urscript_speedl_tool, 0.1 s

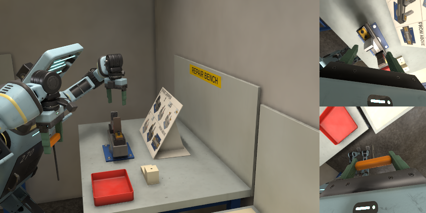R -355 404 985, 0 100 0, -9 0 -100, 89. L -227 428 1595, 1 100 0, 85 0 -53, 82. Base. Camera 1546, -1 28 96, 100 2 0

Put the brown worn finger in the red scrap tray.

speedl(in_tool([0.000, 0.000, 0.000, 0.00, 0.00, 0.00]), a=5) # right
rq_move(71) # right
speedl(in_tool([-0.188, 0.090, 0.046, 0.02, -0.03, -1.57]), a=5) # left
rq_move(117) # left
set_base([0.000, 0.000, 0.00])
